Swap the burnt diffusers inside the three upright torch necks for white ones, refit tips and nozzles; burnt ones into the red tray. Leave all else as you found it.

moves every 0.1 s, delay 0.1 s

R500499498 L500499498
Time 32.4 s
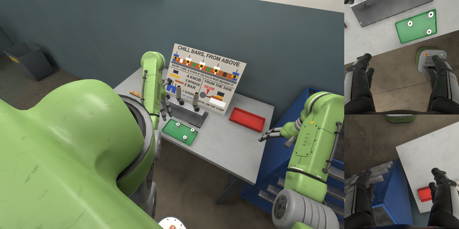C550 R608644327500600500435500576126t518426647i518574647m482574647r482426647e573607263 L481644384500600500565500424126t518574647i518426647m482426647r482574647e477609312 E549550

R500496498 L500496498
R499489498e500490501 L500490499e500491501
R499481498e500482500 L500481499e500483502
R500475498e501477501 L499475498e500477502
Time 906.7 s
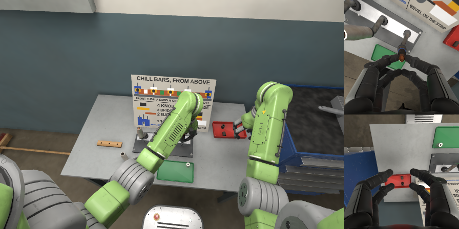C555 R578654334500600501400499508035t518474646i518526646m482526646r482475646e556614264 L514669339499600500593501538009t518513646i518488646m482494644r482506644e470620277 E505555

L502499501500481500500
L502499501500481500500
L502500501501481500500
L502500502501481500500
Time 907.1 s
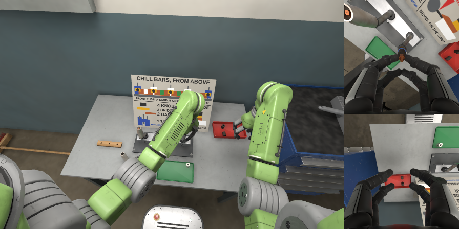C555 R578654334500600501400499508035t518474646i518526646m482526646r482475646e556614264 L515669339499600499578501563009t518512646i518488646m482494644r482506644e471620279 E505555

L501499502500482499500
L501499502500482499500
L501500502500481500500
L501500502500481500500
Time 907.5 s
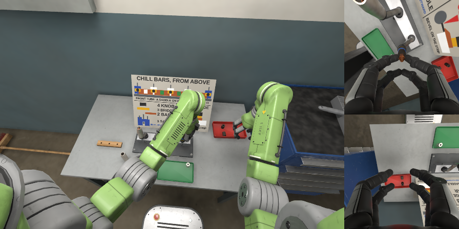C555 R578654334500600501400499508035t518474646i518526646m482526646r482475646e556614264 L516669341500600500557500583009t518512646i518487646m482494644r482506644e472622280 E505555

L501499502500481500500
L501499503500481500500
L501499503500482500500
L500499503500482500500
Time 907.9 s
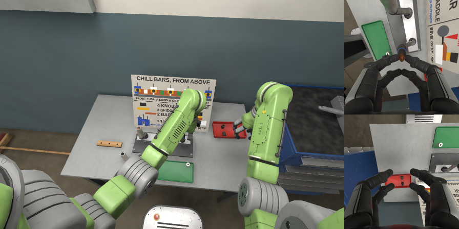C555 R578654334500600501400499508035t518474646i518526646m482526646r482475646e556614264 L517669342500600499530501595009t518512646i518487646m482494644r482506644e473622281 E505555

L500500503500481500500
L500500503501481500500i499514494m500507496
L500499503501481500500
L499499503500481500500
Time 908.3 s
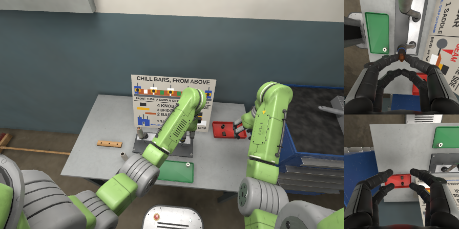C555 R578654334500600501400499508035t518474646i518526646m482526646r482475646e555614264 L517669343500600500502500600009t518512646i518487646m482494644r482506644e473623282 E505555

L499499503500482500500
L499500502500482500500
L498500502500481500500
L498500503500481500500
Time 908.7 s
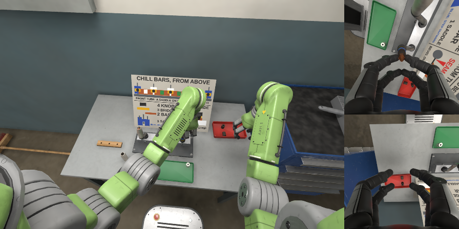C555 R578654334500600501400499508035t518474646i518526646m482526646r482475646e556614264 L517669345500600499473501596009t518512646i518487646m482494644r482506644e474623283 E505555

L498499503501481500500
L498499502501482499500
L497499502500482499500
L497499502500481500500
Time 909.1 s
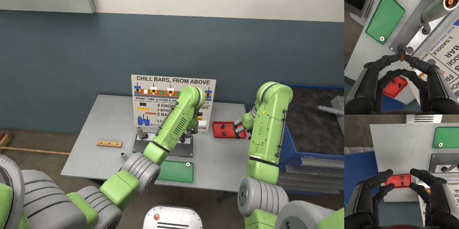C555 R578654334500600501400499508035t518474646i518526646m482526646r482475646e555614264 L517669346500600500447500585009t518512646i518488646m482494644r482506644e474624284 E505555

L497500502500481500500
L497499502500481500500
L497499502500481500500
L497499502500482500500
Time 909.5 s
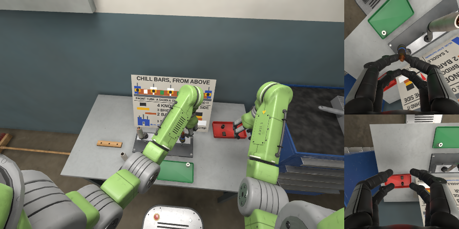C555 R578654334500600501400499508035t518474646i518526646m482526646r482475646e555614264 L516669347500600499424501565009t518512646i518488646m482494644r482506644e473625285 E505555

L497499501500482500500
L497499501501481500500
L497499501501481500500
L496499501500481500500t500493497i499512495m500505497r500494497
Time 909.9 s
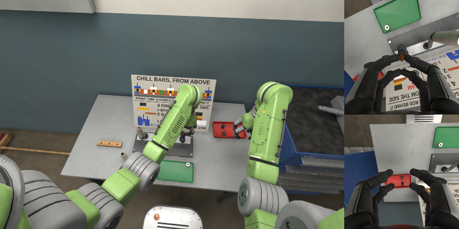C555 R578654334500600501400499508035t518474646i518526646m482526646r482475646e555614264 L515669348500600500409500541009t518512646i518488645m482494644r482506644e473626285 E505555

L496499501500481500500t500492497i499514495m500507497r500493497
L496499500500481500500i499514494
L496499500500481500500i499514494
L496500500500481500500i499513494
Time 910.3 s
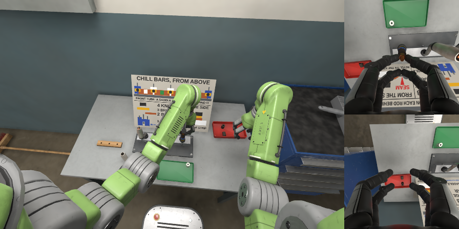C555 R578654334500600501400499508035t518474646i518526646m482526646r482475646e555614264 L513669349500600500401500514009t518513646i518488646m482494644r482506644e473627286 E505555

L496499500500481500500t500492497i499512495m500506498r500495498
L495499500500481500500i499513495m500507497r500493497
L495499499500481500500i499513495
L496499499500482500500t500491496i499513494
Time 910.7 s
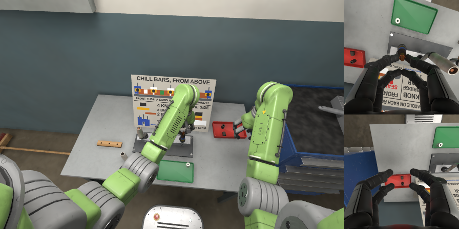C555 R578654334500600501400499508035t518474646i518526646m482526646r482475646e555614264 L512669349500600500401500484009t518513646i518488646m482494644r482506644e472628286 E505555

L496500499500482500500i499513494
L496500498500481500500
L496500498500481500500
L496500497500481500500
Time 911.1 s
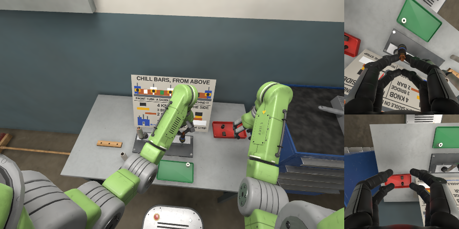C555 R578654334499600501400499508035t518474646i518526646m482526646r482475646e555614264 L510669348500600500410500457009t518513646i518489645m482494644r482506644e471629285 E505555

L496499497500481500500t500492497i499511495m500506497r500495497
L497499497500481500500t500491497i499513495m500507497r500493497
L497499497501481500500t500494498i499508497m500503499r500498499
L497499496501481500500t500497499i499504499m500499501r500501501
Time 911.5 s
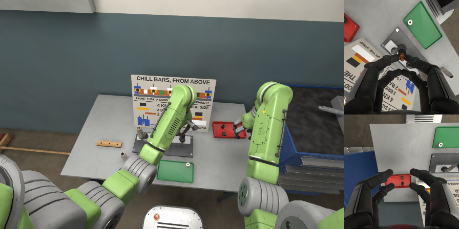C555 R578655334499600501400499508035t518474646i518526646m482526646r482475646e555614264 L509669348500600500426500433009t518513646i518489645m482494644r482506644e471630284 E505555

L497500496500481500500t500495498i499505498m500501500r500499500
L497499496500481500500t501496499i499505498m500499500r500501500
L498499496500481500500i499505498
L498500496500481500500i499505498
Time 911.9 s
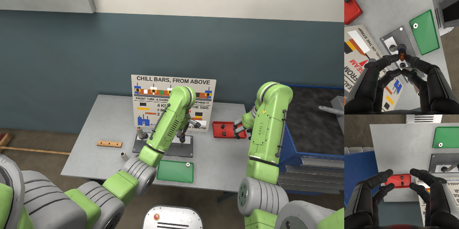C555 R578654334500600501400499508035t518474646i518526646m482526646r482475646e556614264 L508669346500600501448500414010t518514646i518488646m482493645r482507644e470631283 E505555

L498499496500481500500i499505498r500499500
L499499496500481500500t500495498i499506497m500502499r500498499
L499500496500482500500t500496498i499505498m500501500r500499500
L499500496500482500500i499505498
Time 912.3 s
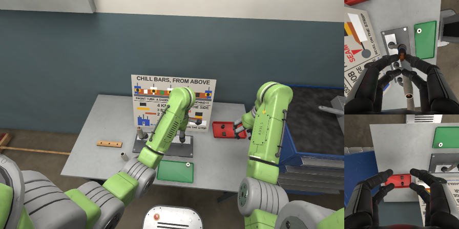C555 R578654334500600501400499508035t518474646i518526646m482526646r482475646e556614264 L507669345500600500475500403010t519514647i518488646m482492644r482507644e470632282 E505555

L499499496500481500500t500495498i499506498m500502499r500498499
L499499497500485500500t500496499i499505499m500500499r500499500
L499500498500490500500
L500500498500494500500i499505498
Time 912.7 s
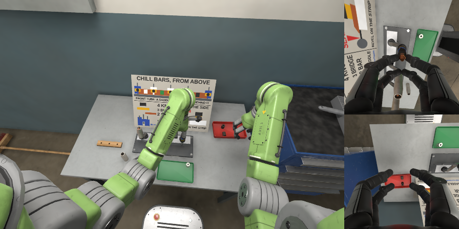C555 R578654334500600501400499508035t518474646i518526646m482526646r482475646e556614264 L507669344500600500501500400010t518514646i518488646m482493644r482507644e469633281 E505555

Lt500495498i499505498m500501500
Lt500494498i499507497m500503499r500498499
Lt500494497i499509496m500504498r500496498
Lt500493497i499510496m500506498r500495497
Lt500492496i499511495m500506497r500494497
Lt500495498i499507498m500502500r500499500
